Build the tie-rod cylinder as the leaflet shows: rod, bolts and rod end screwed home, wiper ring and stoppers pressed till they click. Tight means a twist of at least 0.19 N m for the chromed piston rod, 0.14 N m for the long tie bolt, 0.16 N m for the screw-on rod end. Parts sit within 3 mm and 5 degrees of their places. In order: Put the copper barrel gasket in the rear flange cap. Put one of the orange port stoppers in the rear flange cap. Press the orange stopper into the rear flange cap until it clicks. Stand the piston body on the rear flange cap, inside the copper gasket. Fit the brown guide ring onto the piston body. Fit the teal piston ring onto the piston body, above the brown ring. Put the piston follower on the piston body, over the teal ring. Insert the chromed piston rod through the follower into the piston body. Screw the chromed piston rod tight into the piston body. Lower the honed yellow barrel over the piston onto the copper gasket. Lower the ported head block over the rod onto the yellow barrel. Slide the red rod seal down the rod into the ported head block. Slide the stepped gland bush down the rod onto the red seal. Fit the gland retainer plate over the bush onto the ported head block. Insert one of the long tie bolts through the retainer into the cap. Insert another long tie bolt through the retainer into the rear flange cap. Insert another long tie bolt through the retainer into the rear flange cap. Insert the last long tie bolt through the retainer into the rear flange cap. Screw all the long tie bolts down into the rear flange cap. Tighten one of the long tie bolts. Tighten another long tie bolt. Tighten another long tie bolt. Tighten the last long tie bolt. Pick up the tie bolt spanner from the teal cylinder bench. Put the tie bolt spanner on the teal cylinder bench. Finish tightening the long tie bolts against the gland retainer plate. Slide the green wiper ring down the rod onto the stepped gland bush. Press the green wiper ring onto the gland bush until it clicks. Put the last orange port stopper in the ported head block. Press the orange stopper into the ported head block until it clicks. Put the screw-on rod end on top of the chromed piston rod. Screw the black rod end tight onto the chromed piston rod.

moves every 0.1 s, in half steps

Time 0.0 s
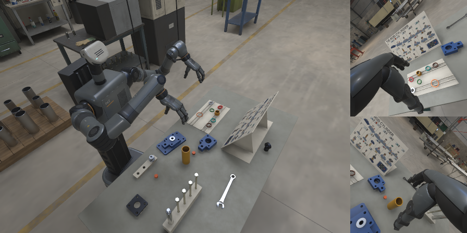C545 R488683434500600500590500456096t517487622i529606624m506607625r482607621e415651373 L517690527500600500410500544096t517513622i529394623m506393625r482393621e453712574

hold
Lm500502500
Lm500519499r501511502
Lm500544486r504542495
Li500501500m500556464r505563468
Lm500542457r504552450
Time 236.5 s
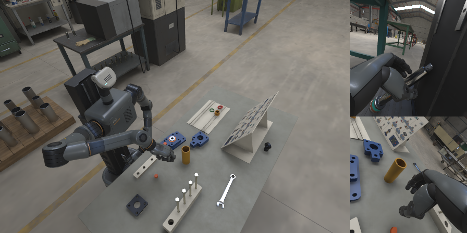C545 R470732400500600500599499490046t517515624i526578624m506578625r487540566e364666365 L371864486417556494512529595042t517483624i526424625m506423625r487459567e421775561

Lt500494500i499507500m500506500
hold
Lt500495500i499507500m500506500
Lt500495500i499507500m500506500
Lt500495500i499507500m500506500
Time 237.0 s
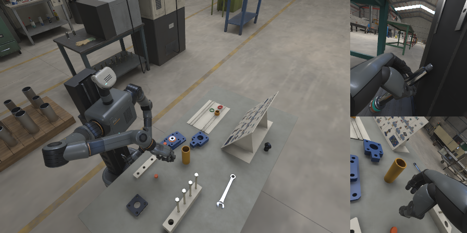C545 R470732400500600500599499490046t517515624i526578624m506578625r487540566e364666365 L371864486417556493512529595025t517475624i525433626m506432625r487459567e421775561

Lt500495499i500503499m500506499
Lt500495500m500501499
L500500502t500499500i500505499m500503499
Lt501491498i499509498m500506498r500500498
Lt501484495i499513497m500511496r500500497
Lt502480493i499515495m500512495
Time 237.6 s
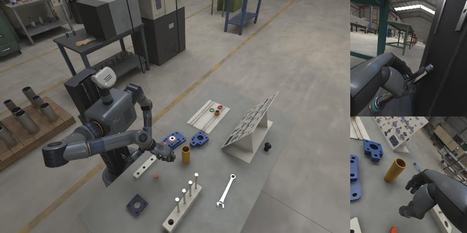C545 R470732400500600500599499490046t517515624i526578624m506578625r487540566e364666365 L371864485417556493512529595020t517471624i525435625m506434625r487459565e421775561

Li499514496r500500497
Lm500511496r500500497
Lr500500497
Lr500500497
hold
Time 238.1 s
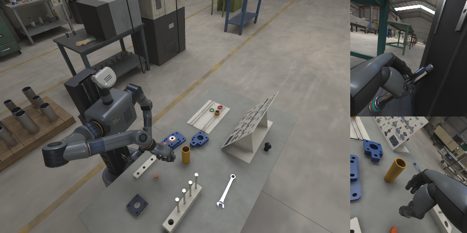C545 R470732400501600500599499490046t517515624i526578624m506578625r487540566e364666365 L371864485417556493512529595019t517471623i525436625m506435625r487459561e421775561

L502500500r500499497
L506498499503500504500
L511494496503500507500
L517490491506500511500m500510496r500499498
L523486483509500517500
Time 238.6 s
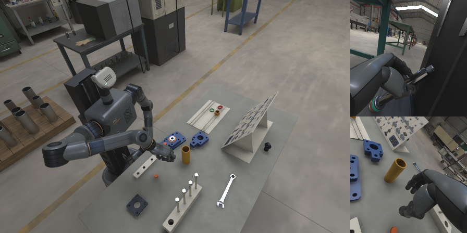C545 R470732400501600500599499490046t517515624i526578624m506578625r487540566e364666365 L372863485415553495511527596019t516472623i525437625m506436625r487458558e422775560

L529484480512500520500e528506478
L533484479512500522500
L535486479513500524500
L534488477515500524500
L536490477515500524500
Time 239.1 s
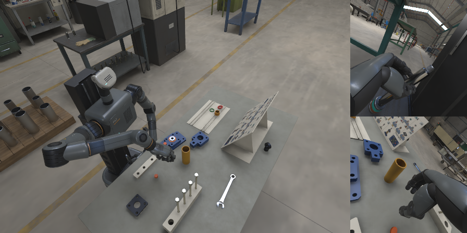C545 R470732400500600500599499490046t517515624i526578624m506578625r487540566e364666365 L379859481406535500507518598019t516472623i525437625m506436625r486458556e428777553

L536492477515500526500
L535494479515500526500t504479493m500509496
L533492479512500522500
L531492482512498520500
L527494482512500520500
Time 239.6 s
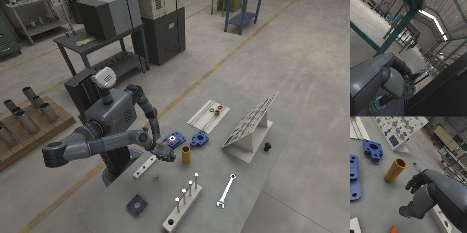C545 R470732400500600500599500490046t517515624i526578624m506578625r487540566e364666365 L389857475401513503504506600019t516472623i525437625m506436625r486458556e432780542

L524496485510500518500
L520494488507500513500
L513488491503500507500
L503480495
R498500502 L500474500e514492530
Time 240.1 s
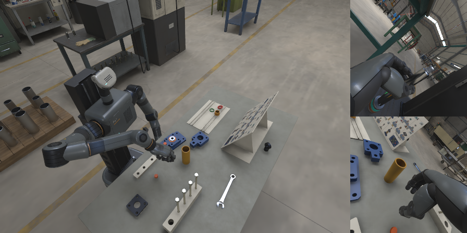C545 R470732400500600500599500490046t517515624i526578624m506578625r487540566e364666365 L394854472400500503503500600019t515472623i525437625m506436624r486458556e433780537

L498470502
L500472500
L500476500
L500484500
hold
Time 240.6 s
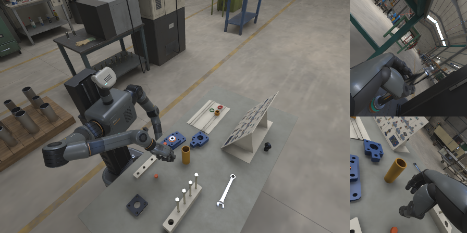C545 R470732400500600500599500490046t517515624i526578624m506578625r487540566e364666365 L394848472400501503503500600019t515472623i525437625m506436624r486458556e435778544

Lt506479494
hold
hold
hold
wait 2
R500498500 L500496500
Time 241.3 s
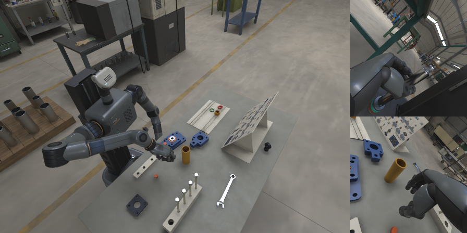C545 R470732400500600500599500490046t517515624i526578624m506578625r487540566e364666365 L394848472400500503503500600019t516472623i525437625m506436624r486458556e435778544

R500492500e500492500 L500490500e502490502
R500482500e500482500 L500482500e502482502
R500474500e500474500 L500472500e500474500
R498468500e502466500 L500464500e500466502
R500460500e500460500 L500458500t506478493m500508497e500460502
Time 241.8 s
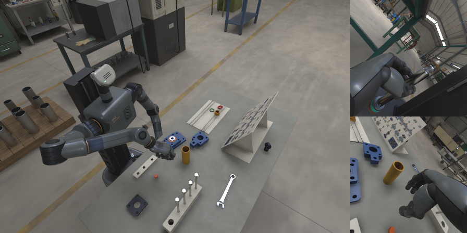C545 R470727400500600500599500490046t517515624i526578624m506578625r487540566e364660365 L394843472400500503503500600019t516472623i525437625m506436624r486458556e436773544

R500454500e500458500 L500452500e501456506
R500448500e498456500 L500446500e504454511
R498450500e498458500 L500448500e504454509
R498456500e500458500 L500454500e501458504
R500460500e502458500 L498458500e500458502
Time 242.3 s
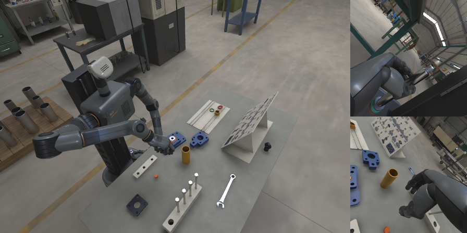C545 R470713400500600500599500490046t517515624i526578624m506578625r487540566e364649365 L394829472400501503503500600019t516472623i525437625m506436624r486458556e436761546

R500460502e502458500 L498458500e500458502
R500458502e502458500 L500454500e500458502
R500456500e500458500 L500454500e501458504
R500458500e500460500 L500458500e500458502
R500462500e500460500 L500460500e500460500
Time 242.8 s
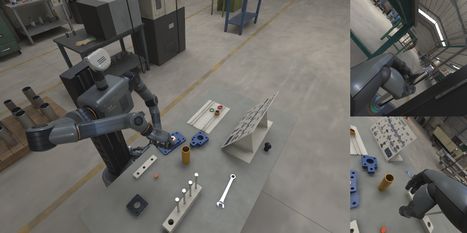C545 R470702400500600500599500490046t517515624i526578624m506578625r487540566e364637365 L394818472400501503503500600019t516472623i525437625m506436624r486458556e436749546

R500464500e502460500 L500460500e500460500
R500458500e500460500 L500456500e501458504
R498458500e500460500 L500456500e501458504
R498460500e500460500 L500458500e500460502
R500462500e502460500 L500460500e500460500
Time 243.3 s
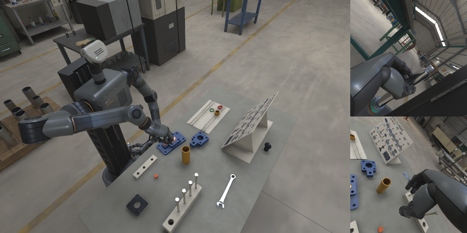C545 R470692400500600500599500490046t517515624i526578624m506578625r487540566e364626365 L394808472400501503503500600019t516472623i525437625m506436624r486458556e436738546

R500462500e502460500 L500460500e500460500
R500460500e500460500 L500456500e500458502
R498460500e500460500 L500456500e500458502
R498458500e500460500 L500456500e500458502
R500458502e502460500 L500458500e500458502
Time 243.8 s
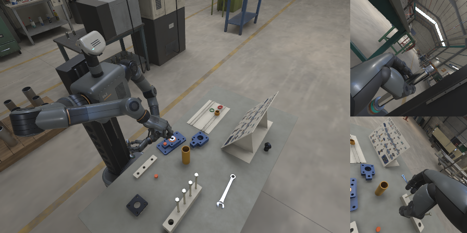C545 R470680400500600500599499490046t517515624i526578624m506578625r487540566e364615365 L394796472400501503503500600019t516472623i525437625m506436624r486458556e436727546

R500458500e502460500 L500456500e500458502
R500458500e500458500 L500456500e500458502
R500460500e500458500 L500456500e500458502
R500460500e502458500 L498458500e500458500
R498460500e500458500 L500458500t507478493e500458500
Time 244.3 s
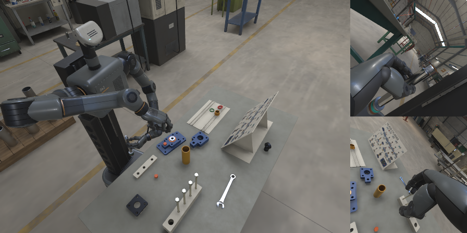C545 R470669400500600500599500490046t517515624i526578624m506578625r487540566e364604365 L394785472400501503503500600019t516472623i525437625m506436624r486458556e436716546

R498458500e500458500 L500456500e502458502
R500458500e500460500 L500454500e503458504
R500462500e502460500 L500460500e500460500
R500468502e504460499 L500466500e497462493
R500476502e504468499 L500476500e498470490
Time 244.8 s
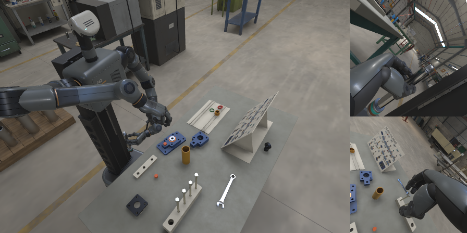C545 R470659400500600500599499490046t517515624i526578624m506578625r487540566e364593365 L394775472400501503503500600019t517472623i525437625m506437624r486458556e436705545

R500486500e502482500 L500484498e498482492
Lm500507498
hold
hold
hold
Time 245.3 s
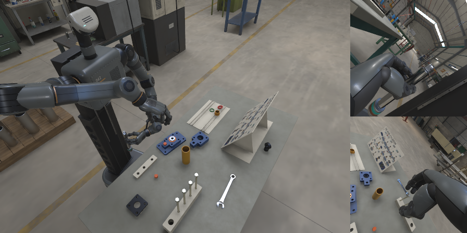C545 R470657400500600500599500490046t517515624i526578624m506578625r487540566e365591365 L394773472400500503503500600019t517472623i525437625m506437625r486458556e435703544

hold
hold
hold
hold
hold
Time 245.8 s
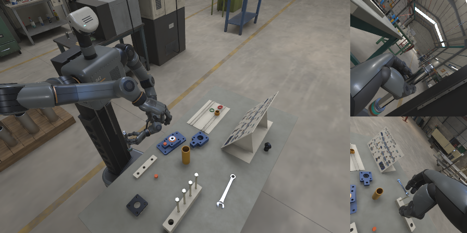C545 R470657400500600500599499490046t517515624i526578624m506578625r487540566e365591365 L394773472400500503503500600019t517472623i525437625m506437625r486458556e435703544

hold
hold
hold
hold
hold
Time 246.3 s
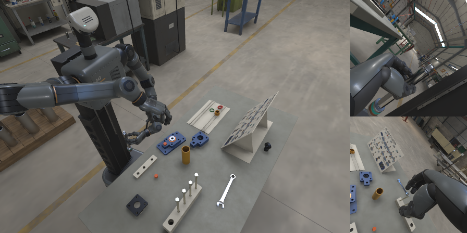C545 R470657400500600500599499490046t517515624i526578624m506578625r487540566e365591365 L394773472400500503503500600019t517472623i525437625m506437625r486458556e435703544

Lt505478493
hold
hold
hold
hold
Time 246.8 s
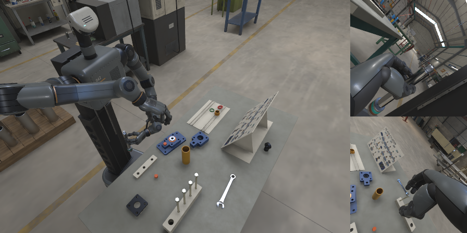C545 R470657400500600500599499490046t517515624i526578624m506578625r487540566e365591365 L394773472400500503503500600019t517472623i525437625m506436625r486458556e435703544

Re501508496
Re501524485
Re502536479
R498500500e502538481
Re503536483
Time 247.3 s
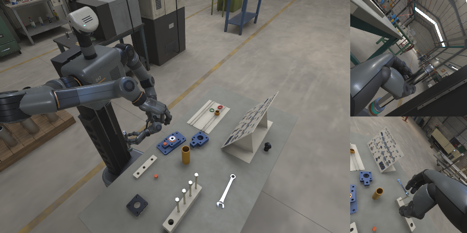C545 R470657400500600500599500490046t517515624i526578624m506578625r487540566e365597361 L394773472400501503503500600019t517472623i525437625m506436625r486458556e435703544

Re503536483
Re505534485
R500500502e506534487
Re506534487
Re506536487
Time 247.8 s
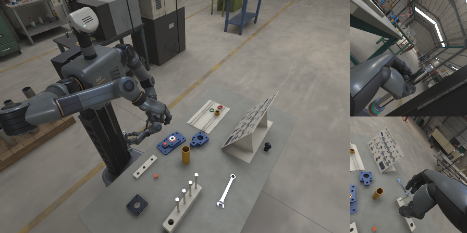C545 R470657400500600499599500490046t517515624i526578624m506578625r487540566e366607357 L394773472400501503503500600019t517472623i525437625m506436625r486458556e435703544

Re508536488
Re508540488
Re508542488
Re510544490
Re513546491
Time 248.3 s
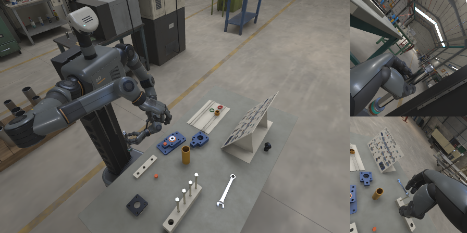C545 R470657400500600499599500490046t517515624i526578624m506578625r487540566e368618354 L394773472400501503503500600019t517472623i525437625m506436625r486458556e435703544

Re515554491
Re515562491
R500500502502500500500e522570496
Re526574499 Le501498504
Re529578504
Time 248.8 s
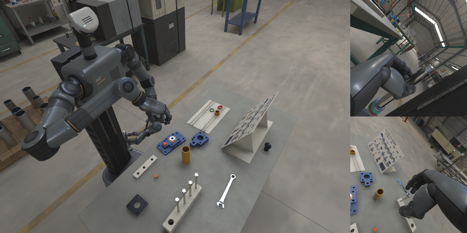C545 R470657400501600500599499490046t517515624i526578624m506578625r487540566e373635353 L394773472400501503503500600019t517472623i525437625m506436625r486458556e436703544

Re533582510
R500500500e540586519
Re539588525
Re545586534
Re542574537
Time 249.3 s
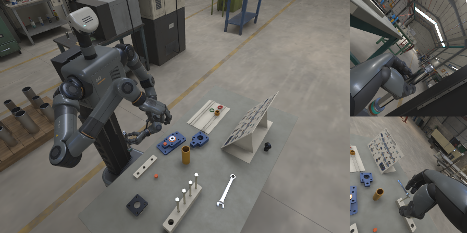C545 R470657400501600501599499490046t517515624i526578624m506578625r487540566e383659358 L394773472400501503503500600019t517472623i525437625m506436625r486458556e435703544

hold
hold
hold
R498498500
hold
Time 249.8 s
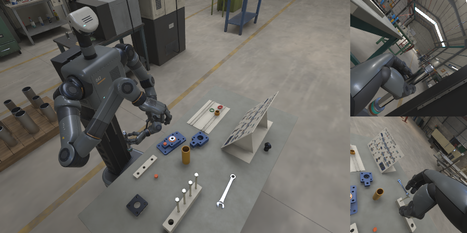C545 R470657400500600500599500490046t517515624i526578624m506578625r487540566e386663361 L394773472400501503503500600019t517472623i525437625m506436625r486458556e435703544

hold
R496522503500490500500e487518505 L515490505502492500500
R491548506500480500500 L534484510502484500500
R487570509500472500500 L552478514500474500500
R485582509500466500500 L562472516500468500500
